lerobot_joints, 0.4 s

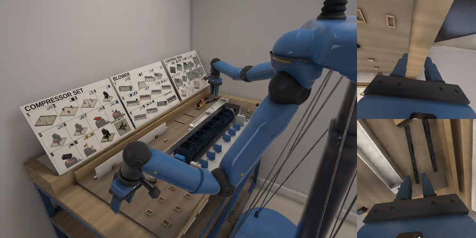R joints 28 61 35 0 -96 76, 658 -522 68, 0 0 -100, 97 -25 0, 28. L joints 51 26 104 13 -112 -45, 446 596 100, 34 10 -93, -1 99 10, 45. Torso joints 595. Base. Camera -1 909 666, 50 -73 -46, -83 -56 -2
{"right_j1.pos": 27.8, "right_j2.pos": 60.8, "right_j3.pos": 35.3, "right_j4.pos": -0.2, "right_j5.pos": -96.1, "right_j6.pos": 76.5, "right_grip.pos": 30, "left_j1.pos": 51.0, "left_j2.pos": 26.5, "left_j3.pos": 103.8, "left_j4.pos": 12.5, "left_j5.pos": -112.4, "left_j6.pos": -44.8, "left_grip.pos": 48, "t1.pos": 595.5, "forward.pos": 0.0, "left.pos": 0.0, "turn_left.pos": 0.0}

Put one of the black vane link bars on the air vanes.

{"right_j1.pos": 27.9, "right_j2.pos": 60.6, "right_j3.pos": 36.0, "right_j4.pos": -0.2, "right_j5.pos": -96.6, "right_j6.pos": 76.5, "right_grip.pos": 30, "left_j1.pos": 51.0, "left_j2.pos": 26.6, "left_j3.pos": 103.8, "left_j4.pos": 12.5, "left_j5.pos": -112.6, "left_j6.pos": -44.8, "left_grip.pos": 48, "t1.pos": 588.6, "forward.pos": 0.0, "left.pos": -0.1, "turn_left.pos": 0.0}
